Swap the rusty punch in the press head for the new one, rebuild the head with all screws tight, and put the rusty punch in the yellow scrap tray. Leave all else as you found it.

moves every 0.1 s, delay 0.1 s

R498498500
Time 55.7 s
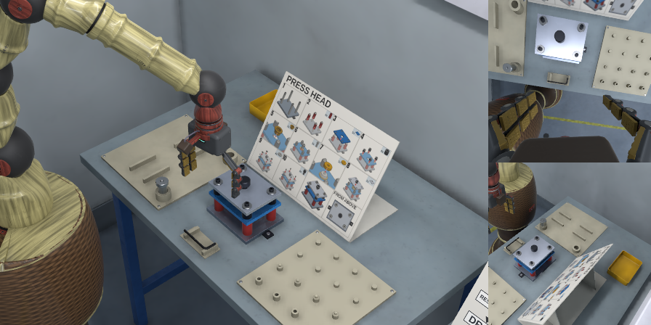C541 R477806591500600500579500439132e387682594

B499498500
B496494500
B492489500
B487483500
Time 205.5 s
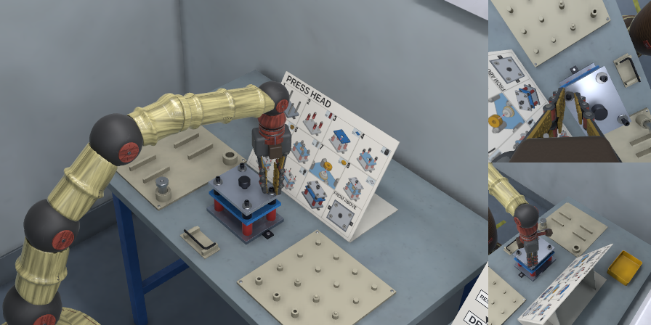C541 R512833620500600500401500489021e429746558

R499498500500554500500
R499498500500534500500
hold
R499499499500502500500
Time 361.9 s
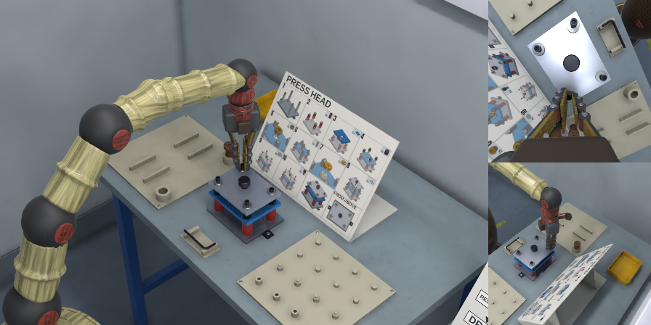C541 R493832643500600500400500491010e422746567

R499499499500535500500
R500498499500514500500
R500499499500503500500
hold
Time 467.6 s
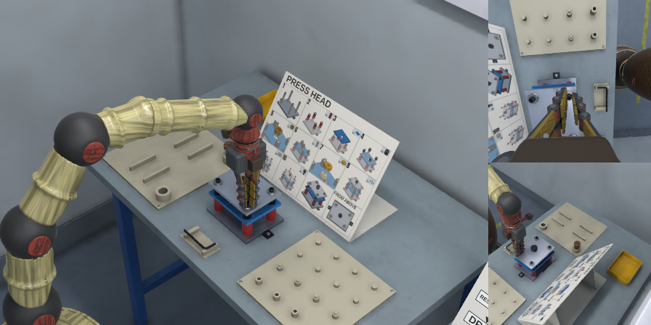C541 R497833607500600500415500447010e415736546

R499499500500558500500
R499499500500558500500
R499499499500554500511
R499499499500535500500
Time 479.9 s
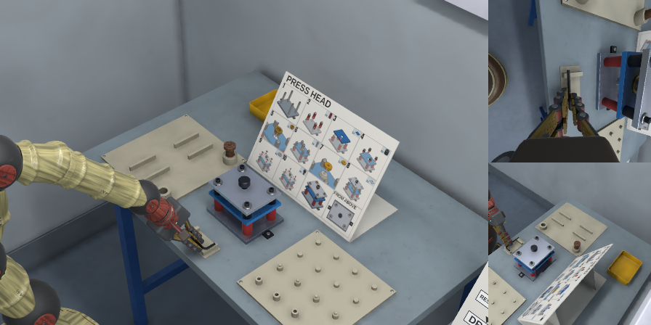C541 R464859594538587533566450557006e379729520

hold
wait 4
R501499498
hold
hold
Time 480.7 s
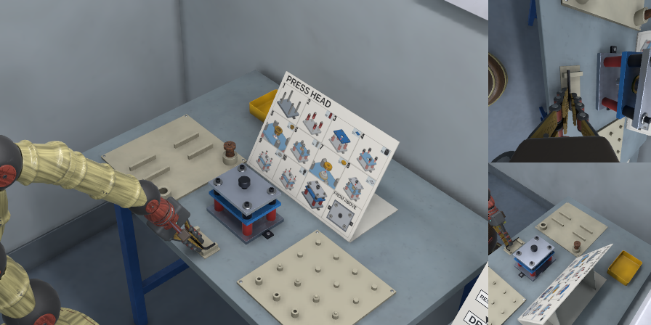C541 R464859594538587533565450557005e379729520

R500487499
R500476500499501501500
R501468504496508507500
R503467507493517513500
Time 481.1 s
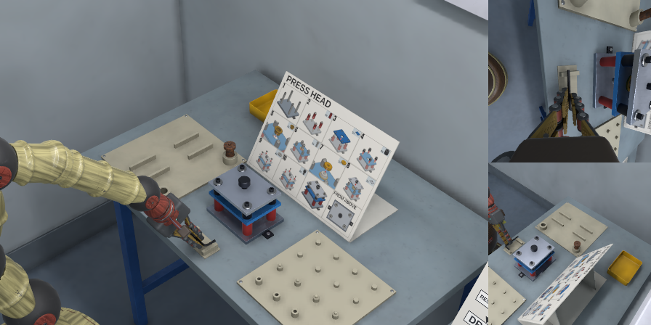C541 R464854594538587532566450556005e377728518

R506464510491522517500
R508463511491523519500
R510461512494524521500
R513462512496525522500
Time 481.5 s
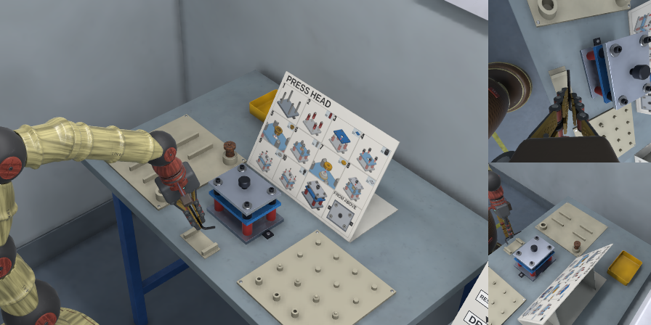C541 R466839598523597512589474538005e383726524

R518464512498524522500
R522466513500524522500
R528474515503524522500
R534483517505524522500
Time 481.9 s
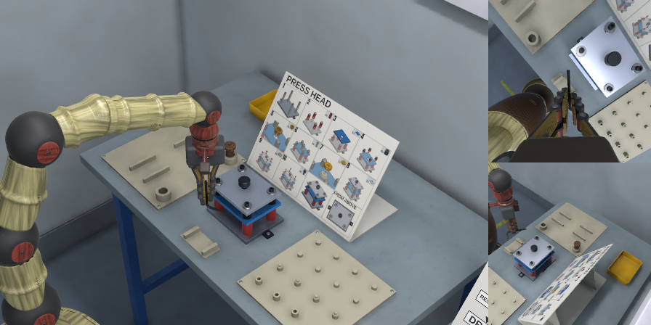C541 R473824604494600505600506504005e399728536

R538491517507525522500
R539494515509525521500
R538496513512524519500
R537496512514524517500
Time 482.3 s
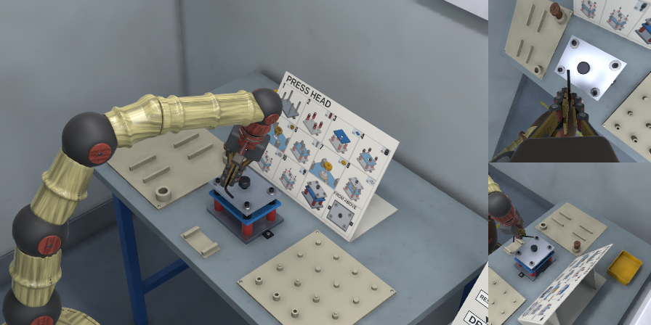C541 R489819611467592520588538471005e422736545

R536497510515525516500
R536497509516525515500
R535498508518525513500
R532500507520525511500
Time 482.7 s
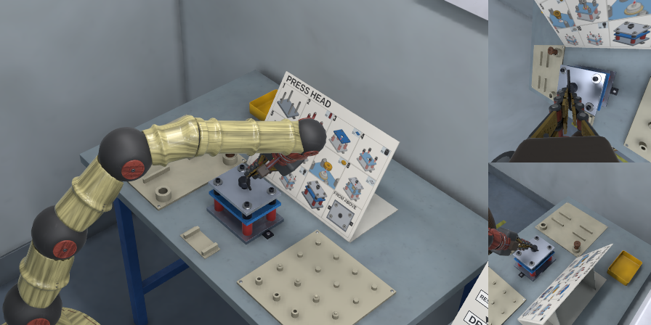C541 R505817616458575551561565455005e438744543

R529503506519523509500
R526508506516520506500
R518513505510513503500
R508515503504506501500
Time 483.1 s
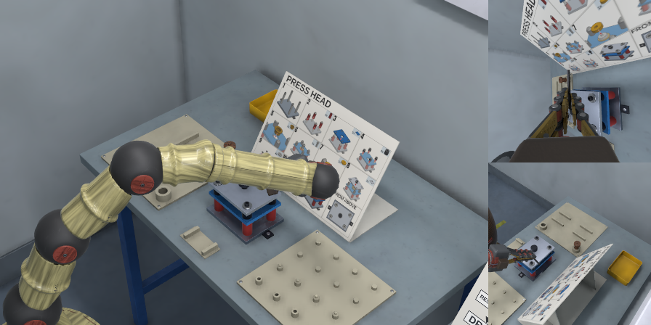C541 R518819619470553579536583458005e443747537

R502510502
R499504501
hold
R499499499
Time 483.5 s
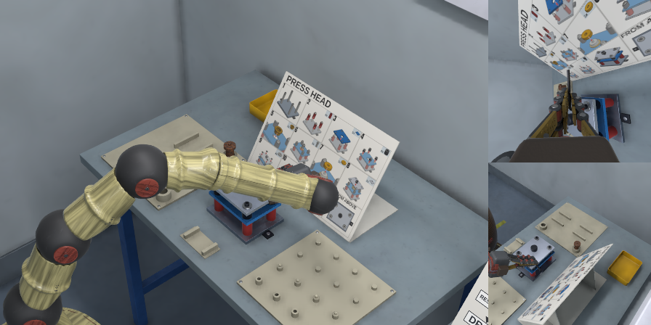C541 R520824620473549583533585460005e445749537

hold
hold
hold
hold
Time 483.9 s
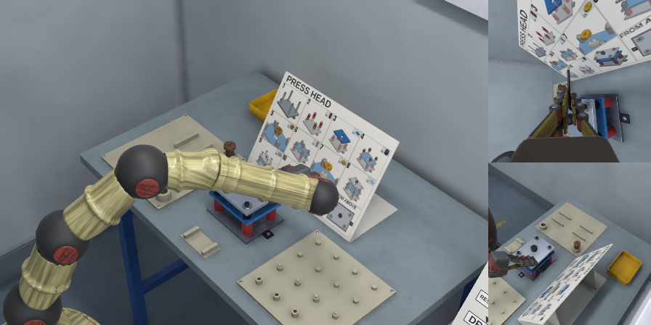C541 R520824620473550583533585460005e445749537

R498498500
R497497501
hold
R497498500
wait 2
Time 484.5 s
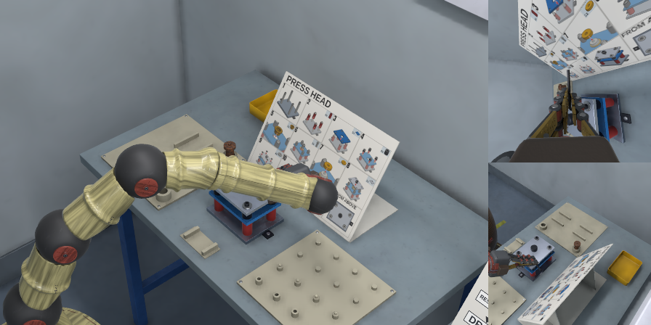C541 R520824621473550583533585460005e445749537

hold
R499500499
R499501499
R499500499
hold
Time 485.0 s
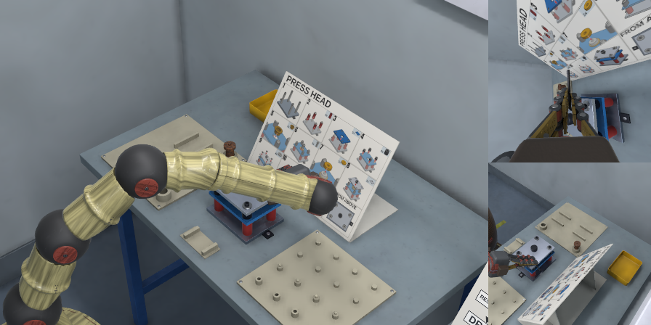C541 R520825620473550583533585460005e445749537

hold
R498498501
hold
R498499501
R497499501
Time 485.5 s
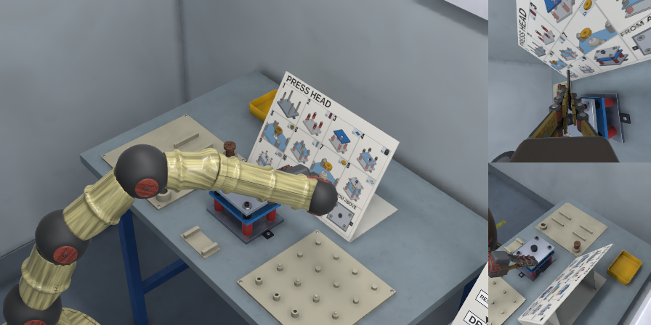C541 R520825621473550583533585460005e445749537

R497498501
R497498500
R498498498
R499499498499501503500
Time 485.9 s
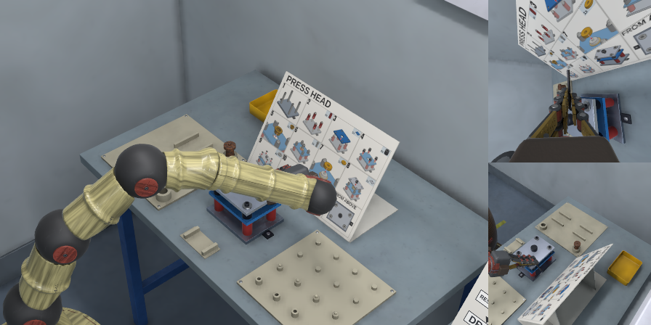C541 R519825621473550583533585460005e444749537

R500500499498503506500
R501501500498504508500
R502500500497504508500
R502500499497505507500
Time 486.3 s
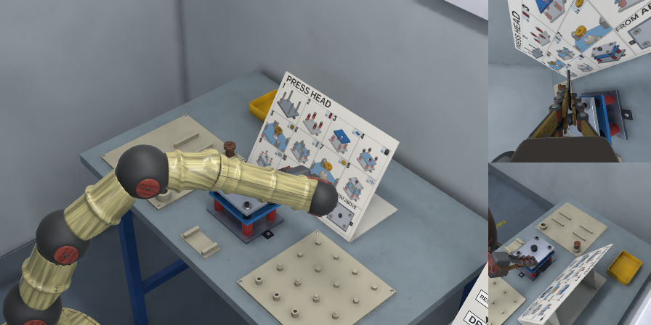C541 R520826620473549582525586456005e446750537

R501500499498505505500
R499499499499505503500
R499498499500503501500
R499499500500500500500
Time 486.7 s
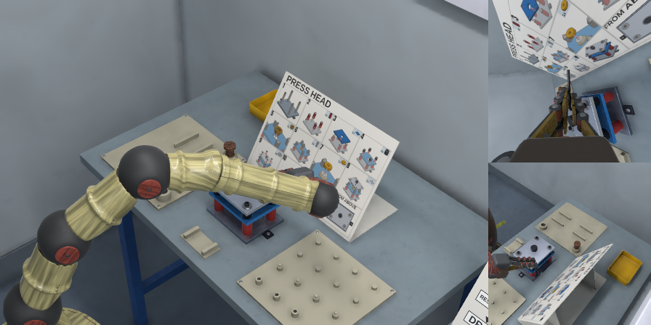C541 R521826620474550583515587452005e446750537

R499500501500497500500
hold
hold
R498497499
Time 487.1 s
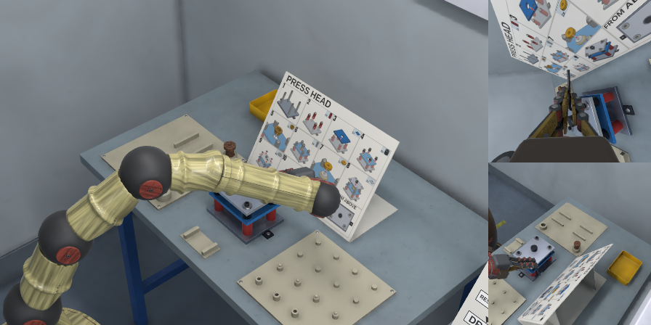C541 R521827621473550582515587452005e447751538

hold
R498498500
R499496501500498500500
R498493501501496498500
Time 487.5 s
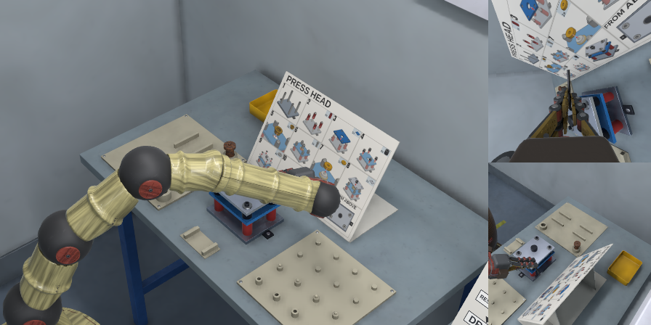C541 R521827620473550582515587452005e447751538

R496491499504494490500
R495490498506494484500
R496492498504496489500
R497497499501499496500
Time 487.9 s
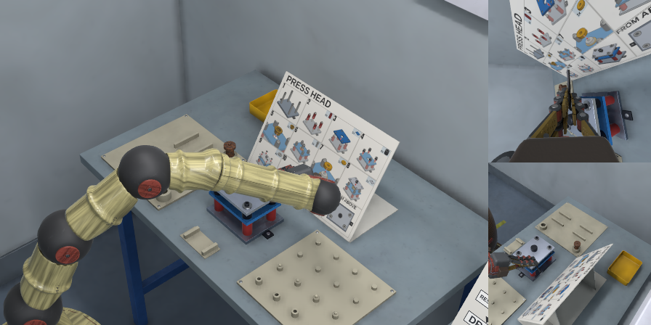C541 R520824620473549583530586459005e445749537

hold
hold
hold
hold
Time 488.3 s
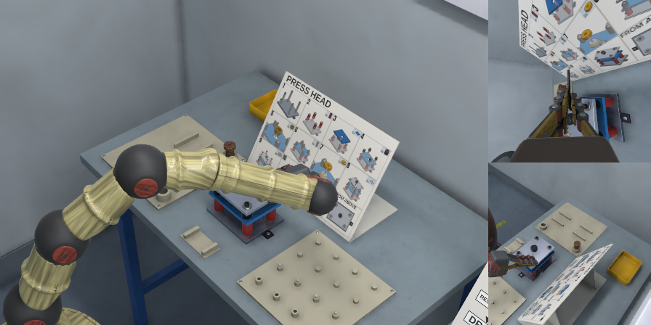C541 R520824620474549583533585460005e445749537

R499499500
R499500500
R499501500
hold
R498498500
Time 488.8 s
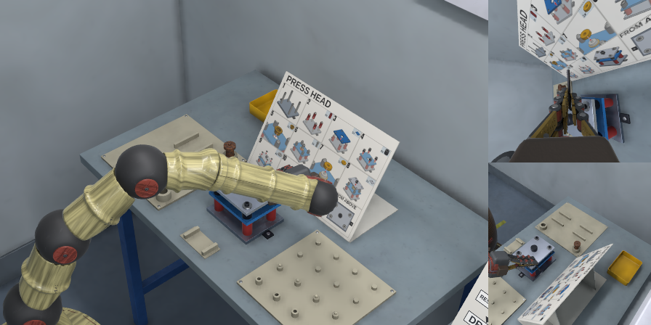C541 R520825620474549583533585460005e445749537

hold
R498498501
R498499501
R498499501
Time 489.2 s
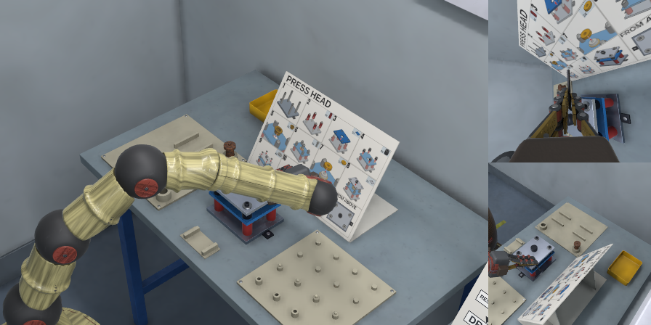C541 R520825620474549583533585460005e445749537

R497498501
hold
R497499499
R498499498500500502500
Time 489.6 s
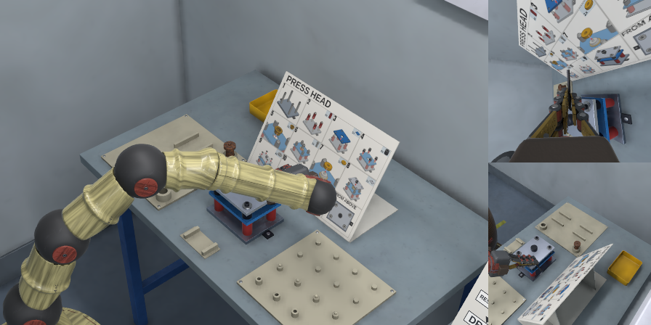C541 R520825621474549583533585460005e444749537

R499499498499501504500
R501500499497503506500
R501501500496504508500
R501500500497505508500
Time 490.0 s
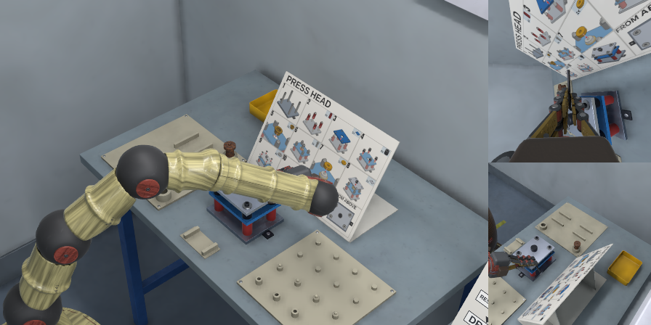C541 R520825620473550582526586456005e445750537

R502500499498505507500
R501500499499505504500
R500499499500504502500
R498499500500502500500
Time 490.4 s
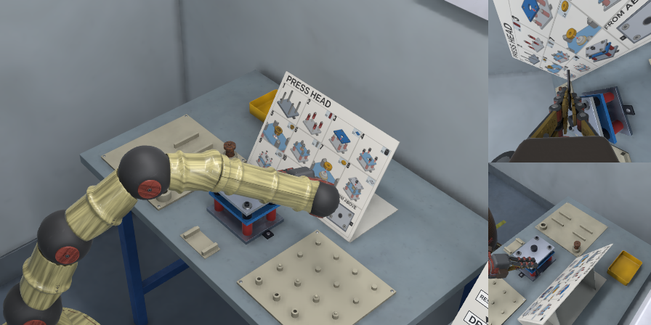C541 R521826620474550583515587452005e446750537

R498499500500498499500
R498499501500497500500
hold
R499498500
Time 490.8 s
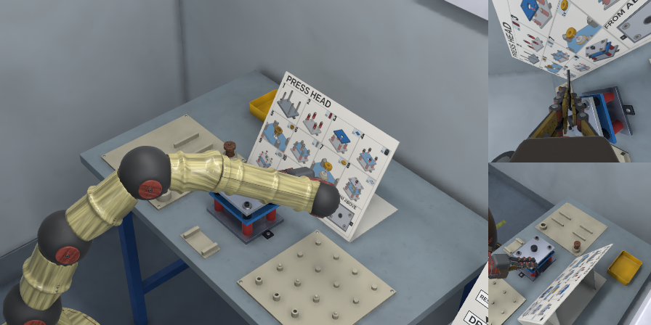C541 R521827620473550582515587453005e446750537

hold
hold
R498497499500499500500
R499494499500497500500
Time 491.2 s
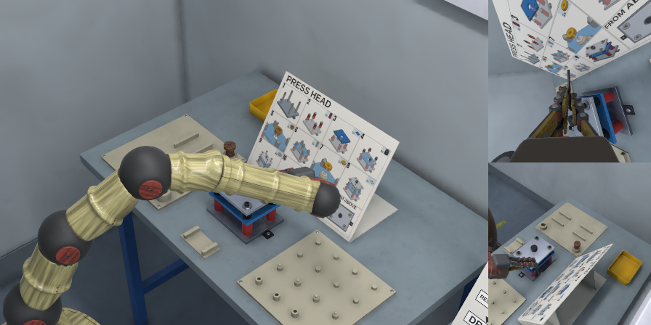C541 R521826620473550582515587453005e447751538

R498492498502495494500
R496490498505494485500
R495490498505495486500
R495495499502498493500
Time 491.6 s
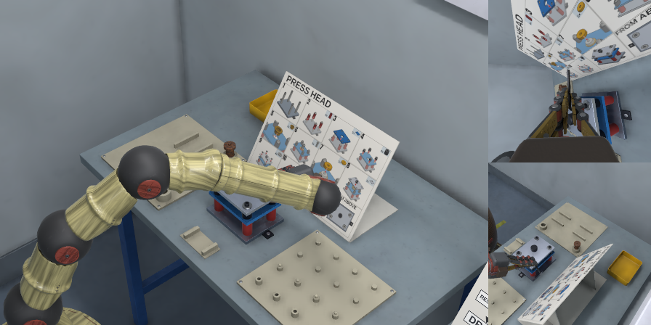C541 R521824620473549583530586459005e446750537

R498499500
hold
hold
hold
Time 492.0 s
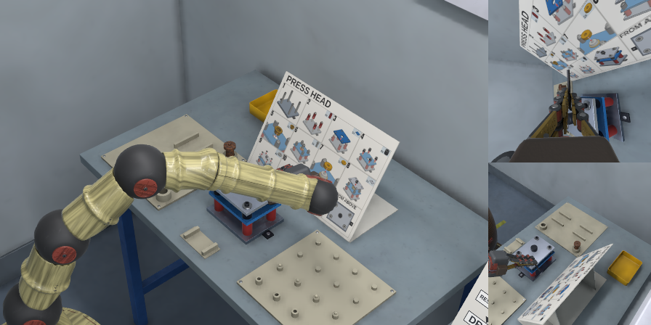C541 R520823620474549583533585459005e444749537

hold
R499500500
R499503502
hold
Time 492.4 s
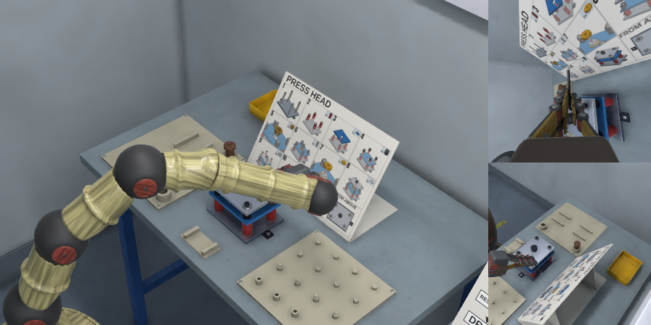C541 R520824620474549583533585459005e444749537

R498500501
hold
R498499500
R498499501
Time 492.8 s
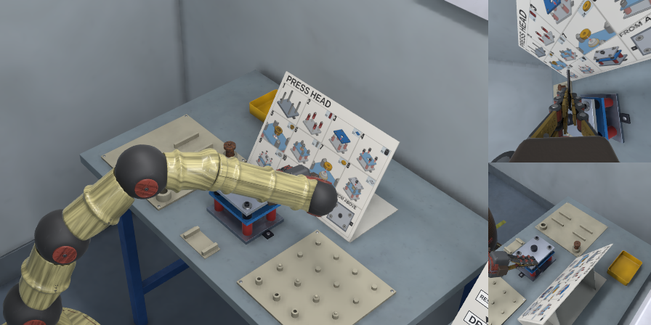C541 R520825620474549583533585460005e445749537

R498499502
R498499501
R497499501
R497499500
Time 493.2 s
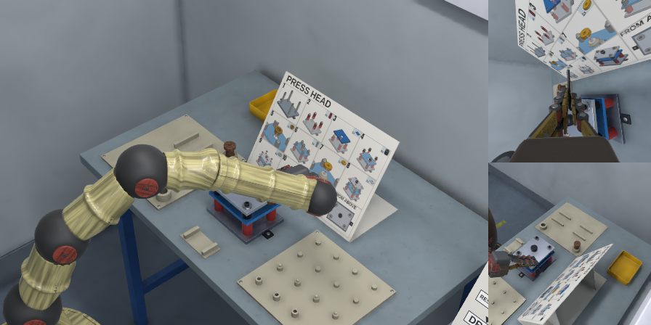C541 R520825621474549583533585459005e445749537

R497499499
R498499498500500501500
R500500498499501504500
R501501499497502507500
